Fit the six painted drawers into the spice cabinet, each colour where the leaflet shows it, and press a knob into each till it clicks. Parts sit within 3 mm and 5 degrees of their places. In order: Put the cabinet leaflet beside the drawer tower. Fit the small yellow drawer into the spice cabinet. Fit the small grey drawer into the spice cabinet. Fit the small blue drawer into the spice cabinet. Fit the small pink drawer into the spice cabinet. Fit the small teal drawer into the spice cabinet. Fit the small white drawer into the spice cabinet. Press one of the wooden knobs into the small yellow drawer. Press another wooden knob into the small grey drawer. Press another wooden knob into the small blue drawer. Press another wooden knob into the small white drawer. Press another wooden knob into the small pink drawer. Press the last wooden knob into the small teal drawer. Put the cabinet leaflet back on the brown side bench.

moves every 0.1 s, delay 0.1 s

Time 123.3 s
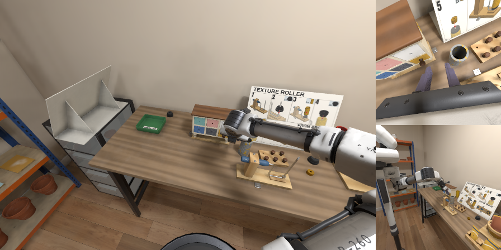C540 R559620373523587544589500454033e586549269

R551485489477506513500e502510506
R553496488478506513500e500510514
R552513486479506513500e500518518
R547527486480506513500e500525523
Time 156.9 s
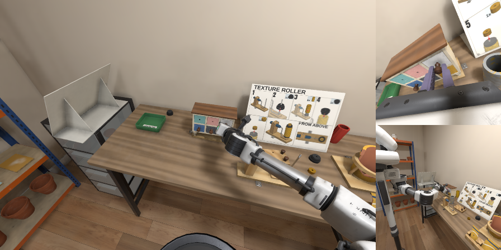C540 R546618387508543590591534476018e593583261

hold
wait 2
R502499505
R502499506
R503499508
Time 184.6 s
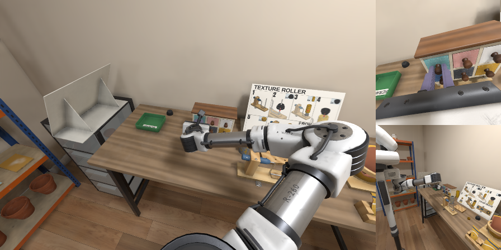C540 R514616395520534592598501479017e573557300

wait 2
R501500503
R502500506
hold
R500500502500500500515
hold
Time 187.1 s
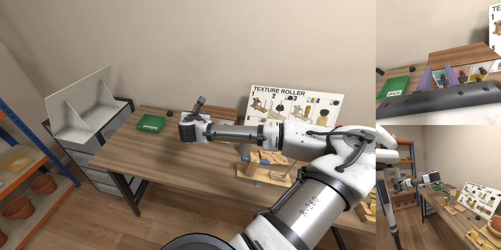C540 R513599390520535592598501479032e577554293

hold
hold
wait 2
B503503500
B511509500
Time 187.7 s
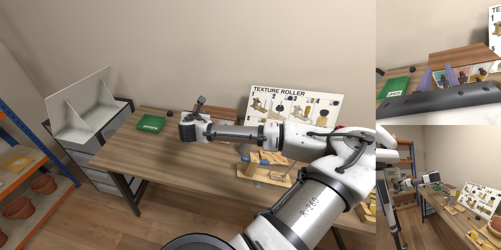C540 R513599390520535592598501479032e577555293

B522518500
B532527500
B539533500
B543536500
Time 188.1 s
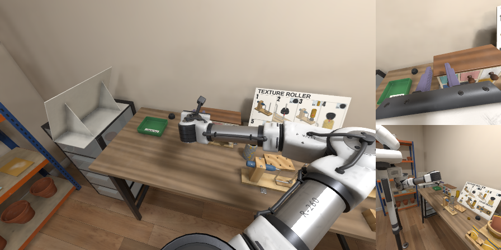C540 R513599390519535592598501479032e575555295

B544536500
B540534500
B533528500
B523519500
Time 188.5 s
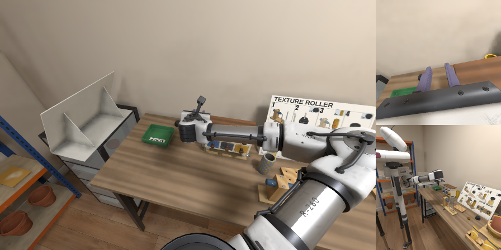C540 R513599390520535592598501479032e577555293

B512509500
hold
hold
hold
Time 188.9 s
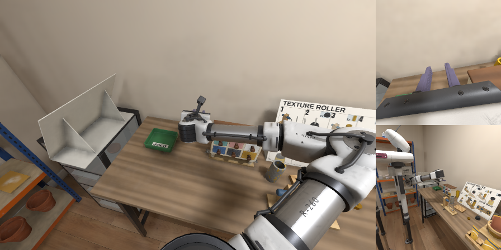C540 R513599390520535592598501479032e577555293

hold
hold
hold
R493498500500501504508
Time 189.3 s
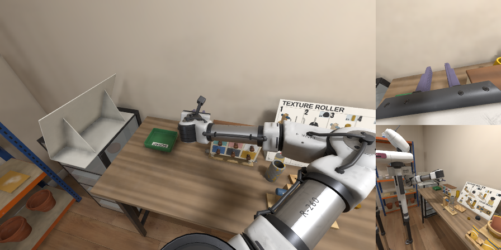C540 R513599390520535592598501479032e577555293

R484496501499502508500
R470493503497504516500
R460489504496507524500
R451485505495510531500
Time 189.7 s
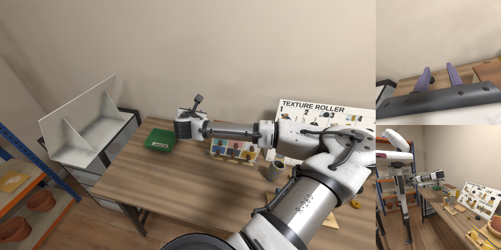C540 R504597391517540590595516475040e573559301

R448484505494512534500
R448484505493514536500e469518537
R450484505492515536500
R450484504491517536500
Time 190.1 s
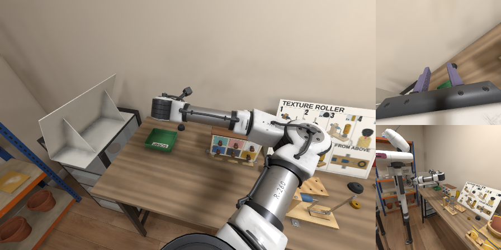C540 R484590393510555583571555456040e561567316

R450485503490518535500
R450484502490519534500
R452484500489521533500e456508525
R453484499488522533500e457505521
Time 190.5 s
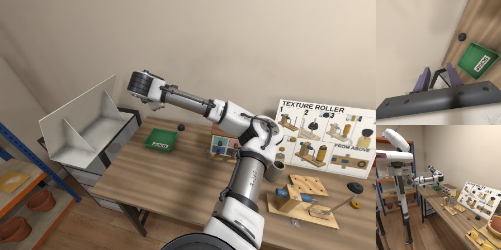C540 R463584394499569573523571433040e543573328

R454485500487523532500
R455485501485524531500
R455485502484525530500
R455485502483526529500
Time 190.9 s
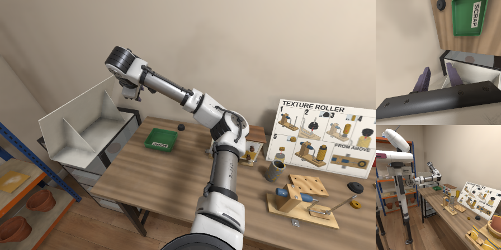C540 R444577394488580559469553421040e523574335

R455486502482527528500e455497507
R455487501481528526500
R455486501480528525500
R455487501479529523500
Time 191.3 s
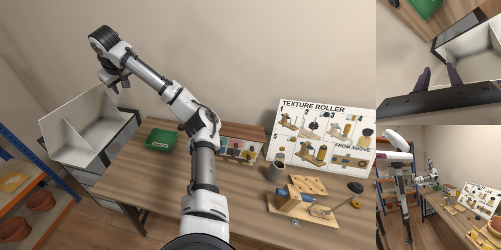C540 R428572394477586546430518431040e509573337

R456489502478529522500
R457491502477529521500
R458494502476530519500
R461499502475529517500
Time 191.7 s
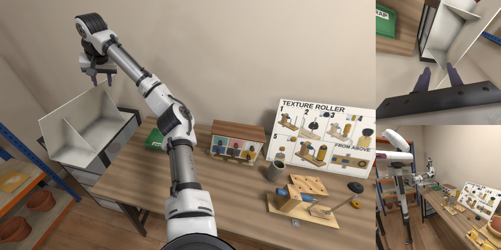C540 R407567395463589527409470473040e484567334

R464504502475527515500
R474508502481521511500
R483511501488514507500
R491511501495507504500
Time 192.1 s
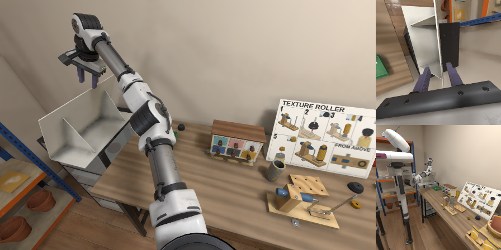C540 R395568395454588513413453514040e474564331

R495508501
R499503501500500500500
hold
R500500500
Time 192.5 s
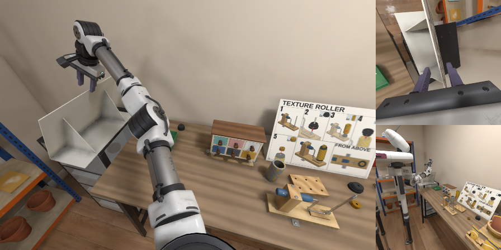C540 R392572396452587512416451522040e473566331

hold
hold
hold
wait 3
Re506495502
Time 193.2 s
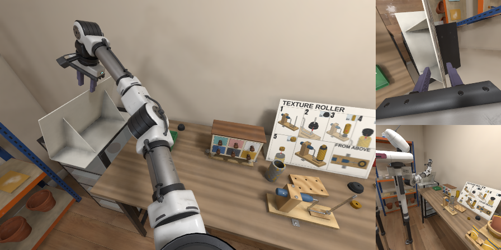C540 R392572396452587512416451521040e473566331

Re511490502
Re513487502
R500500500e512487500
Re511485500
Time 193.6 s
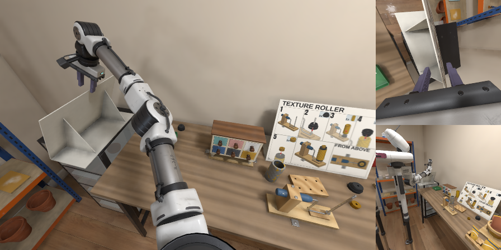C540 R392572396452587512416451521040e477562332

Re510485499
Re509484498
Re508483497
Re507483496
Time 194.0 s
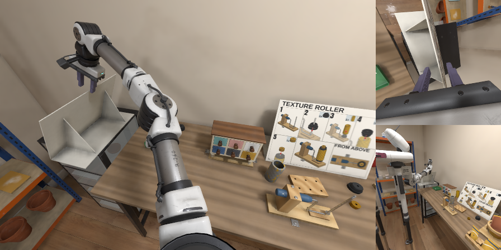C540 R392572396452587512416451522040e480557331

Re506483496
Re505483495
Re503483494
Re501484493
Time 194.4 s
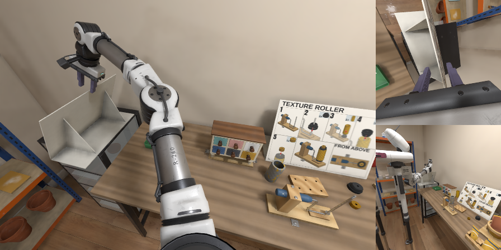C540 R392572396452587512416451522040e482548329

hold
hold
hold
R498503501
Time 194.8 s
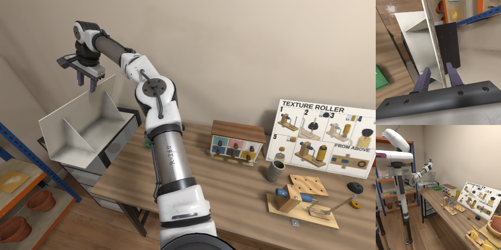C540 R392572396452587512416451521040e482546328

R496506501
R491513502
R488519504
R487524504e489510500
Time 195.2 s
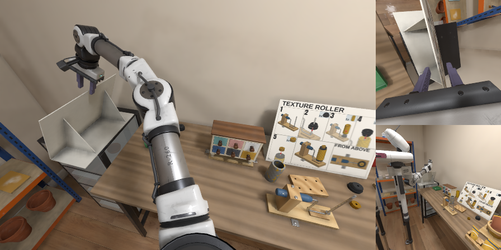C540 R389576396452587512416451521040e481547328

R486525503
R487524504
R486523503
R490517503
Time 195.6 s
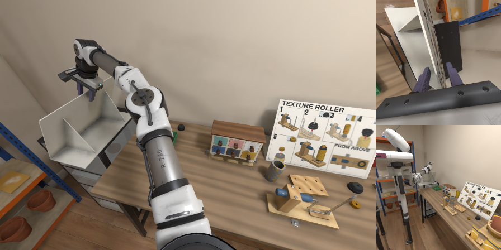C540 R383587398452587512416451522040e474554328

R493511501
R498504501
R499502500
hold
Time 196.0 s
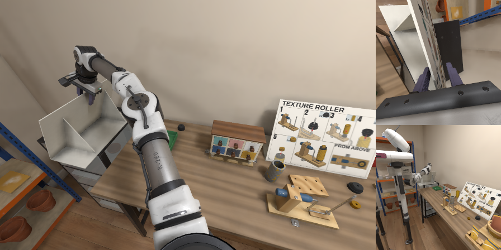C540 R381590398452587512416451521040e472556328

R500500500500500501460
hold
R500500501500500500500
hold
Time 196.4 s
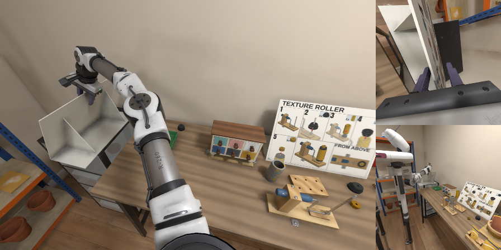C540 R381590398452587512416450521032e472556328

R500500500
hold
hold
hold
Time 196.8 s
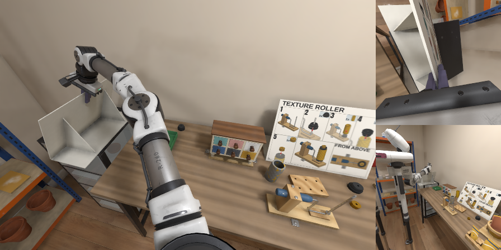C540 R381590398452587512416451522003e472556328

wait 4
R500499499
hold
hold
hold
R500496500
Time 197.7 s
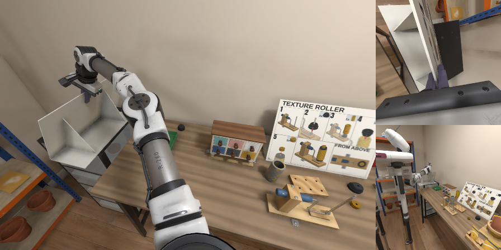C540 R381590398452587512416451522003e472556328

R501491500
R500484500
R503480499500499501500
R516478492501494501500
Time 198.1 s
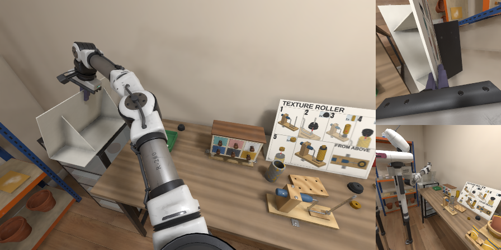C540 R382586398452587511415451521003e471555327

R533480485501489501500e550482511
R549485478500484501500e568483511
R558492472499481500500e574488508
R562497469500480500500e575494504
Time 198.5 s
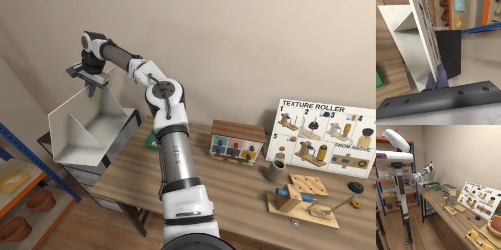C540 R396579391450587503413450506003e487548330

R563499468500480500500e571507502
R564501467500480500500
R564501466499480500500
R563502465499479500500e557511490
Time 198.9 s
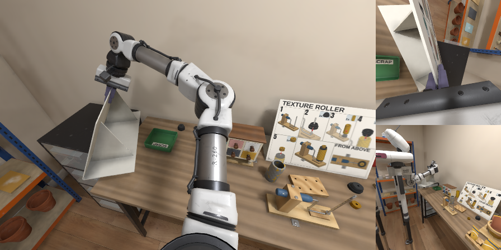C540 R425579376452587488416451478003e523551330

R563500466499479501500e552510486
R564499467500478501500e549509484
R566499467500478500500e547511482
R566499468500478500500e544506479
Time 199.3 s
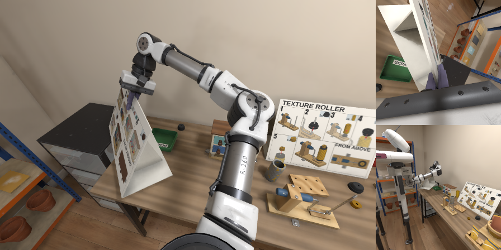C540 R451579363458587475426451453003e543555324

R566500469499478500500e540505477
R564499470499478500500e537507477
R563498469499478500500e535509477
R565499469499479500500e535505472
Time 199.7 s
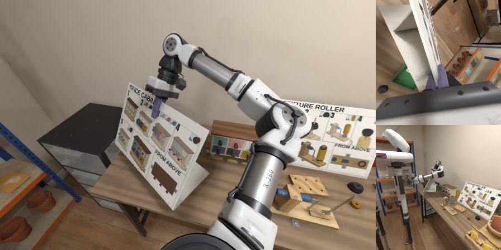C540 R478580351469587463444451433003e559558315

R567500469499479500500e535492464
R566502471500479500500e532486460
R562503473500479500500e527484461
R552508477499481500500e520486466
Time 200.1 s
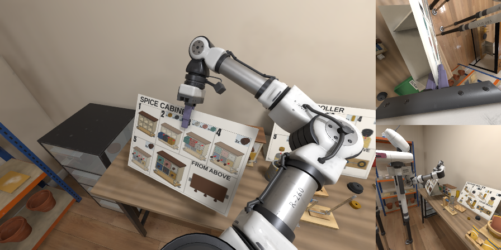C540 R504580339481588455467452419003e572554300

R539512482499484500500e514490474
R522516490499490500500e508493483
R509518496e503493490
R501520499e502497496
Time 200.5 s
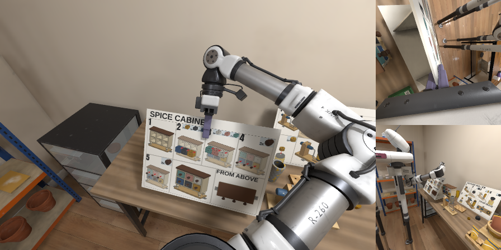C540 R515585334488587452480451415003e576551292

R500520499e503504499
R500519499e503508500
R501519499e503510500
R500515500e503509501
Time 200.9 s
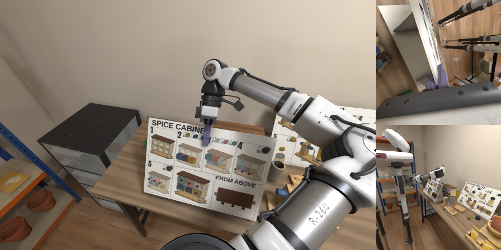C540 R515595334488587452479451415003e577552291

R500512500e502506501
R499508499
R499505499
hold
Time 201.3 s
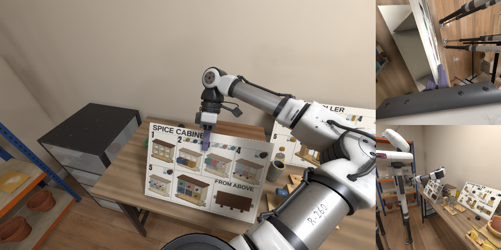C540 R515599334488587452479451415003e578555291

hold
R500499500
hold
hold
hold
R500500500500500500537
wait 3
